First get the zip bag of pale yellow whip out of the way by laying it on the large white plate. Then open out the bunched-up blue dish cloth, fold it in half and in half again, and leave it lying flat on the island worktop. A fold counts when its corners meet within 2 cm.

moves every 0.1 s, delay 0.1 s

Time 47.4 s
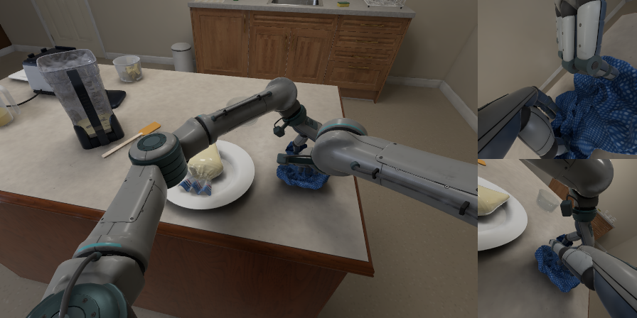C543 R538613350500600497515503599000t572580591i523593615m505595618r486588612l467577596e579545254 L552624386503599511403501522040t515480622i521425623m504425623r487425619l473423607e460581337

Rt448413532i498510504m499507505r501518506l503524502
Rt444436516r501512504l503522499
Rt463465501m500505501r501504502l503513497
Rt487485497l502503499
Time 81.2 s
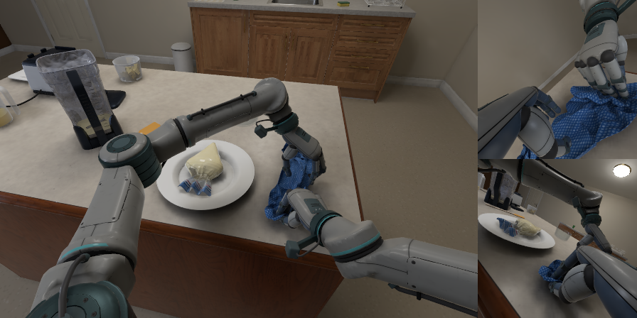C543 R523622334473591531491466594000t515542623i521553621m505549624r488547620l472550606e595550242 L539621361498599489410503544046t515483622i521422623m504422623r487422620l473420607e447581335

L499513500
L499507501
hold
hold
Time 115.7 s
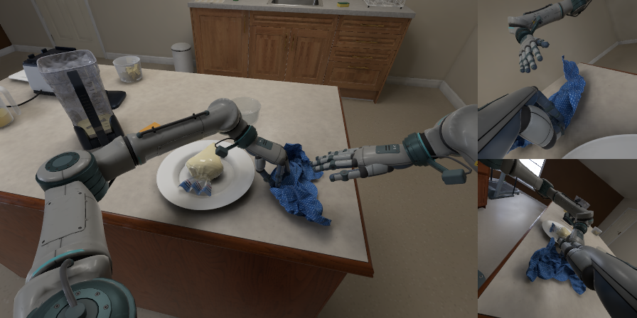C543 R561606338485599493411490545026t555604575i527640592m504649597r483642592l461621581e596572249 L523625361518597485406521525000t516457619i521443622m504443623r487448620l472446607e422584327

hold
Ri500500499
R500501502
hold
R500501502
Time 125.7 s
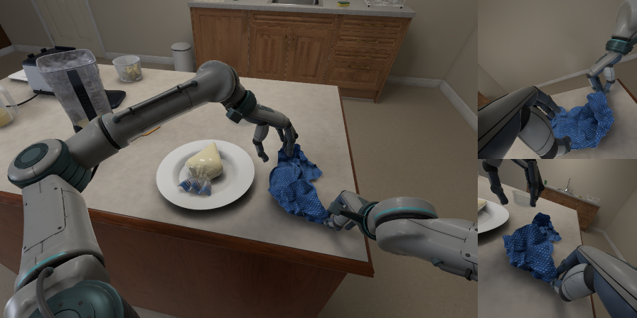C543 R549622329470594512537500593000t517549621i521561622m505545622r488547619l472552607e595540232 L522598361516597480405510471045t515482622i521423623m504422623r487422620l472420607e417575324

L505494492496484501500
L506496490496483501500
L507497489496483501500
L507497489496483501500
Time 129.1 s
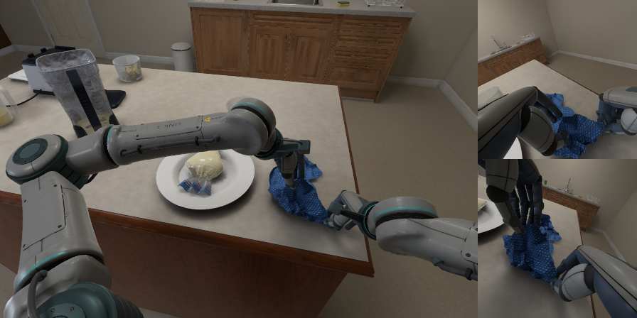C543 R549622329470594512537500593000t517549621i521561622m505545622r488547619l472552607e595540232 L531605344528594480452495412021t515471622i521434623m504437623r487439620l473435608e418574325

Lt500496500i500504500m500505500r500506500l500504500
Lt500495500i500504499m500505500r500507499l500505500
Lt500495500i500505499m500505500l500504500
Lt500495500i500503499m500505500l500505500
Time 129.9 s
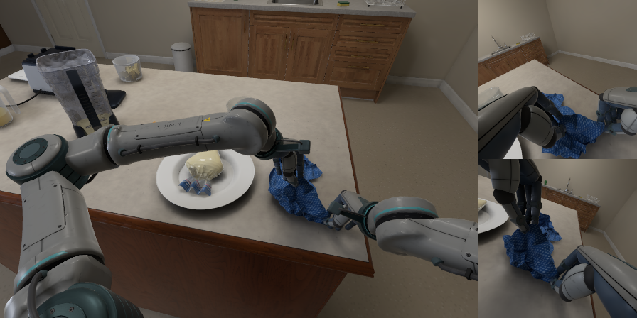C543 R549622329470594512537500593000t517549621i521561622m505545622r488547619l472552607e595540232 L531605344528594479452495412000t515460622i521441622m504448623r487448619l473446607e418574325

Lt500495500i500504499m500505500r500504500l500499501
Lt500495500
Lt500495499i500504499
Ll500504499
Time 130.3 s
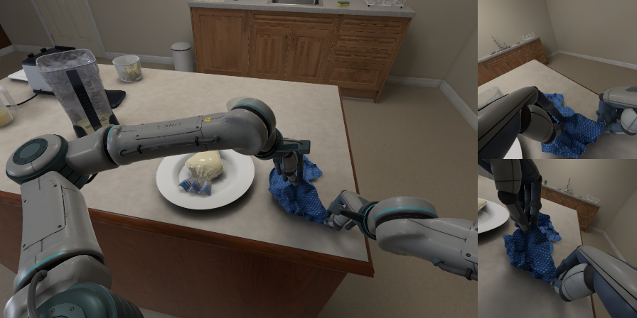C543 R549622329470594512537500593000t517549621i521561622m505545622r488547619l472552607e595540232 L531605344528594479452495412000t515457623i521444621m504450624r487452619l472445607e418574325

Lt500495499
R500500500 L500499501i500504499l500504499
R502493502500500501500 L497495504499499500500
R505484504501500502500 L493491507499497499500i500504499
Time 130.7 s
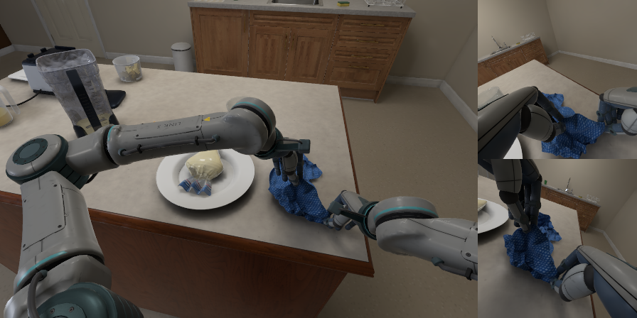C543 R549621329469594512537500593000t517549621i521561622m505545622r488548619l472552607e595539232 L530604345528594479453495412000t515457624i521445621m504450624r487452619l472450606e418574324

R506478505501500503500t500509496i500494499 L491489508499496498500i500504499
R505478506501500503500t499504498i500497499m499500500 L491488509500497499500t500496498
R505480509t499503498i500497499 L492489511500497499500i500504499
R506483512501500501500 L493491513t500493497i500501499
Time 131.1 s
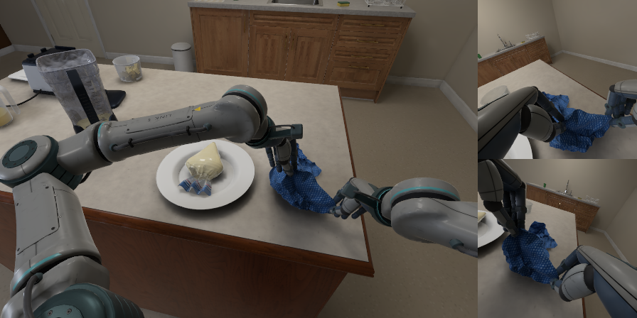C543 R552612332466593513537500593000t517548621i521561623m504545622r488549620l472552607e595538229 L527599349531593480457495410000t515458624i521445621m504450624r487452619l472450606e416573323

R505485515m501500500 L493492515t501487495i500504499m501505498
R505486517t499503499 L493491515t501482492i499507498m501506497
R505487516 L493492515500499500500t502480491i499508497m501507496
R504490514t499505498e500505507 L494494513
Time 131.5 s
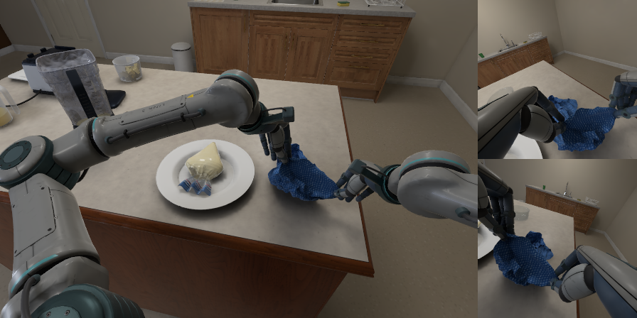C543 R553605339465593514537500593000t517548621i521561623m505545622r488549620l472552607e594538231 L524595355532593480458495409000t516457623i521445621m504451624r487452619l472450606e415573322

R503494508t499507497i500496499m500499500 L496496508500500500500
Rt499508496i500495499
Rt500509496i500494499m500498499
Rt500510495i499493498
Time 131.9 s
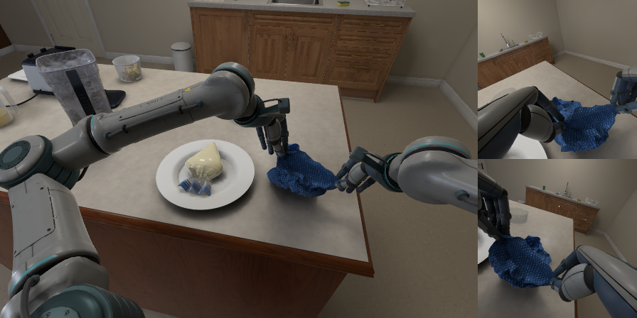C543 R554604341465593514537500593000t517549620i521562623m505545622r488549620l472552607e594539233 L524594357532593480458495409000t516457623i521445621m504451624r487452619l472450606e415573322

R501501501t500511495i499492498m500497498 L500501502
R503503510497500500500 L503502510498500501500
R505505519495500501500t500510495m500498499 L506503518496501502500
R506507524494500501500 L507504522495502503500
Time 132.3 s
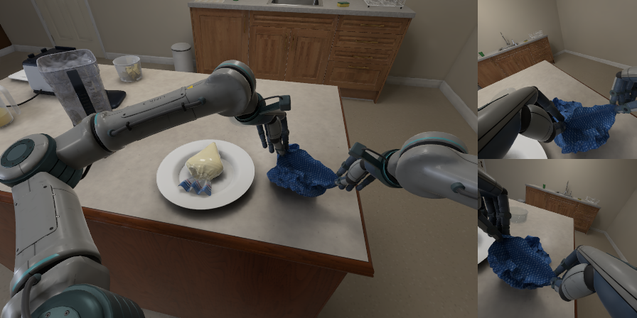C543 R555604345465593510537503593000t517550620i521562623m504544621r488549620l472552607e593542237 L525594362531592477457492410000t516457623i521445621m504451624r487452619l472450606e418572324

R505507524494500501500 L507505522495502502500e517502511
R504507523495500500500 L507505521496501502500
R503509522496500500500 L506507519497501502500
R502512520497500501500t499505498i500494499m500499500 L506509518498501501500
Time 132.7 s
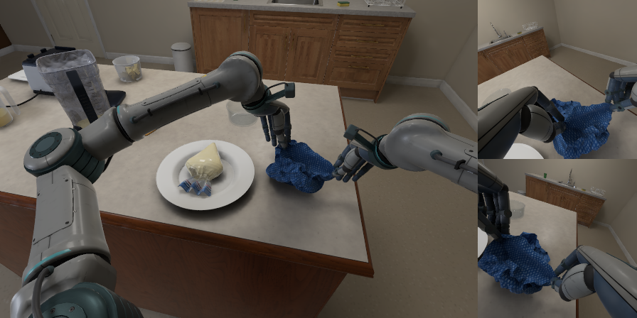C543 R557608355464593502536512592000t517550620i521562623m504545622r488549620l472552607e589548247 L528597370527592470456484412000t516457623i521445621m504451624r487452619l472450606e425573328

R501514519498500501500t499502499i500496499m500501500e491518518 L506512517
R501516517e492518516 L506514515499500500500
R500517515e492516514 L505515513
R499516513e492513512 L504514512
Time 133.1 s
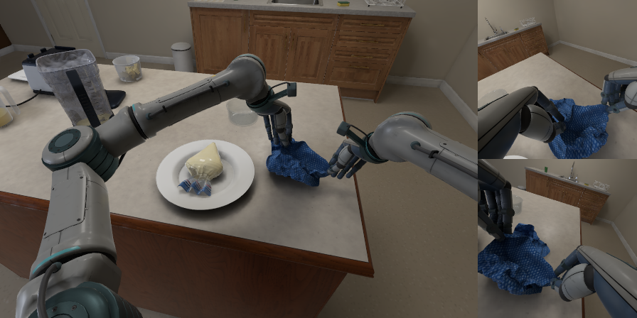C543 R557615363463593500536514592000t517549620i521562623m504546622r488549620l472552607e585556255 L530603377526591468455482412000t516457623i521445621m504451624r487452619l472450606e430574330

R499515511e493511510 L503512510
R500509507e495506506 L502508506
Re498501502
hold
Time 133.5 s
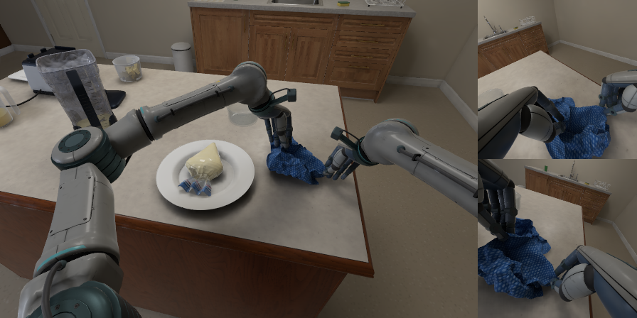C543 R557619366463593500536514592000t517549620i521562623m504546622r488549620l472552607e583559257 L531607380526591468455482412000t516457623i521445621m504451624r487452619l472450606e431575331

hold
hold
hold
hold
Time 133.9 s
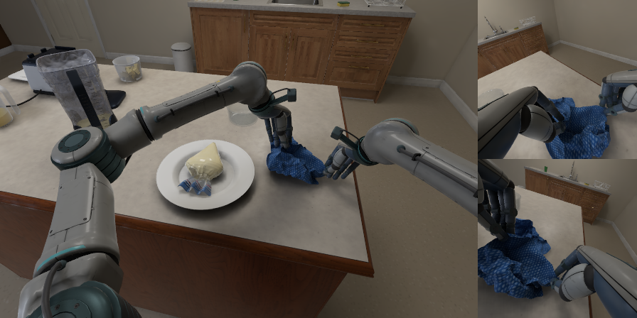C543 R557619366463593501536514592000t517549620i521562623m504546622r488549620l472552607e583559257 L531606380526591469455483412000t516457623i521445621m504451624r487452619l472450606e431575331

R500500499
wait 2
R500500500
hold
Lt501485493i499506498m500503498r500498501l499498501
Lt500500498i500495501m499489502r499487502l497489502
Lt499519500i500487502m500481501r498474502l498479502
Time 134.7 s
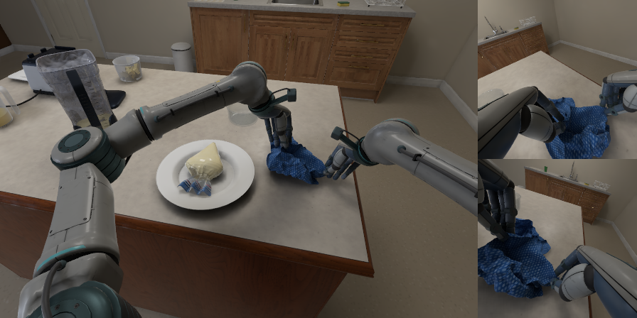C543 R557619366463593501536514592000t517549620i521562623m504546622r488549620l472552607e583559257 L531606380526591469455483412000t515457623i521445621m504451623r487451619l472449607e431575331

Lt500522499i500484501m499476499r499475499l500478501
Lt500522500i500484501m501484498r501485499
Lm501490498r502494498l501491499
Ll502495499
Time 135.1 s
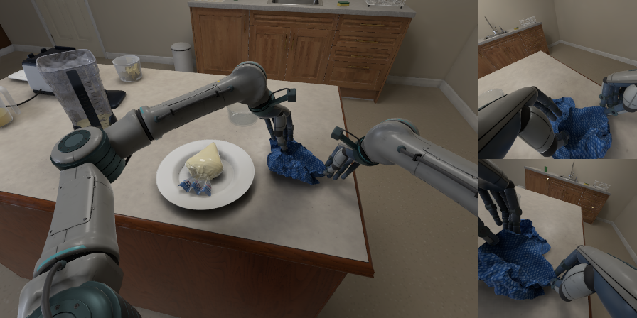C543 R557619366463593501536514592000t517549620i521562623m504546622r488549620l472552607e583559257 L531606380526591469455483412037t515478622i521427623m504427623r486425620l471425608e431575331

Lm500498500
hold
hold
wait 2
L498493503500499500500
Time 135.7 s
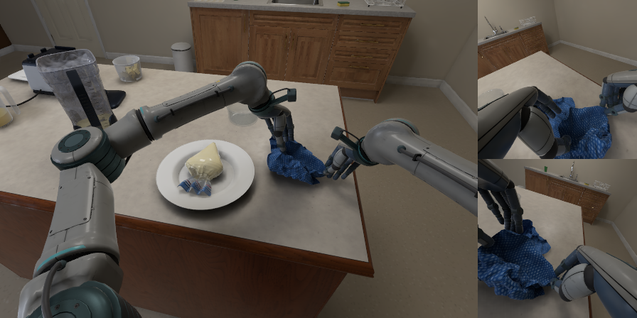C543 R557619366463593501536514592000t517549620i521562623m504546622r488549620l472552607e583559257 L531606380526591469455483412043t515481622i521424623m504424623r487424619l473422607e431575331

L494481509501498500500
L491477518502495501500
L491485526504489501500
L493493530505485502500
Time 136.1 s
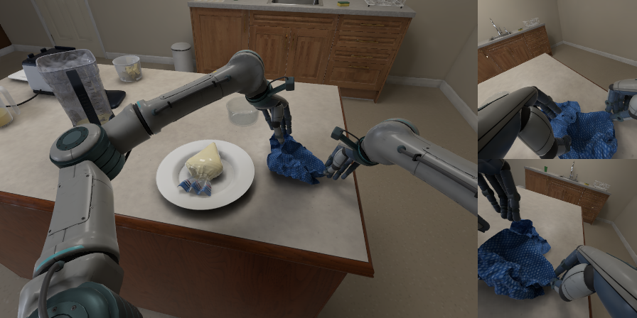C543 R557619366463593501536514592000t517549620i521562623m504546622r488549620l472552607e583559257 L529599386527592472461484409043t515481622i521424623m504424623r488424619l473422607e433572332

L494498531506483502500
L494500529506484501500
L494500526506485501500
L496500519505489501500
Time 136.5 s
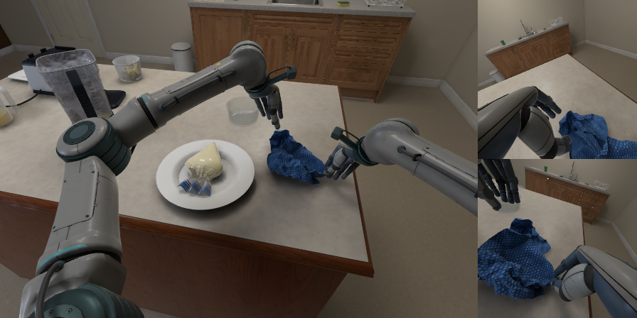C543 R557619366463593501536514592000t517549620i521562623m504546622r488549620l472552607e583559257 L526598399531594487484492402043t515481622i521424623m504424623r488424619l473422607e436570333

L498500509e503503501
L500500502
hold
hold
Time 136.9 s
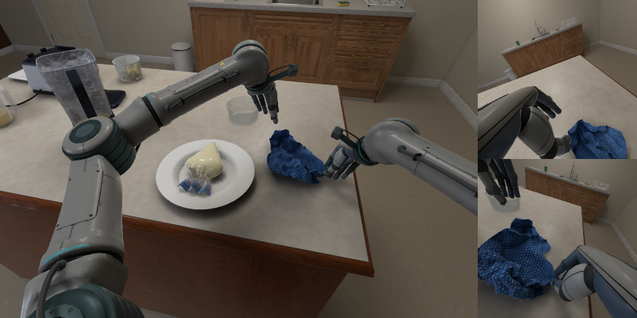C543 R557618366463593501536514592000t517549620i521562623m504546622r488549620l472552607e583558257 L526598403531595492491495401043t515481622i521424623m504424623r488424619l473422607e437571333

L501511505499493502500
L502522510497487504500
L505528509497488504500
L506529506498492503500
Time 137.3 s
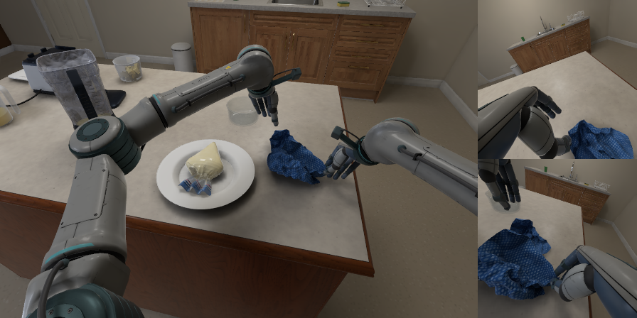C543 R557618366463593501536514592000t517549620i521562623m504546622r488549620l472552607e583558257 L526604406528596493503492400043t515481622i521424623m504424623r488424619l473422607e442571334

L505526502499496501500
L505521499
L503511499
Le501505501
